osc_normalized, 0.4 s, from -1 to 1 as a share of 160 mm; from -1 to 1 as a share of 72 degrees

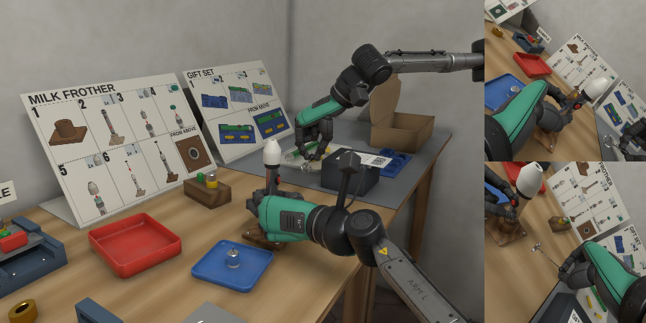R 533 -138 117, 7 -18 -98, 94 34 0, 0, tips 16 38 124, 16 59 125, 7 45 62, -10 43 56, -22 42 51. L 527 35 90, 63 -76 -17, -77 -64 0, 16, tips 14 -32 124, 19 -63 125, 7 -63 125, -10 -43 56, -22 -42 51. Base. Camera 196 570 383, 56 -75 -34, -81 -59 -2

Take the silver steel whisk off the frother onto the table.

[0.010, 0.020, -0.198, 0.000, 0.000, 0.000, 1.00, 0.000, 0.000, 0.000, 0.000, 0.000, 0.000, 0.000, 0.000, 0.000, 0.000, 0.000, 0.000, 0.000, 0.000, 0.000, 0.000, 0.000, 0.000, 0.000, 0.000, 0.000, 0.97, 0.000, 0.000, 0.000, 0.000, 0.000, 0.000, 0.000, 0.000, 0.000, 0.000, 0.000, 0.000, 0.000, 0.000, 0.000, 0.000, 0.000, 0.000]
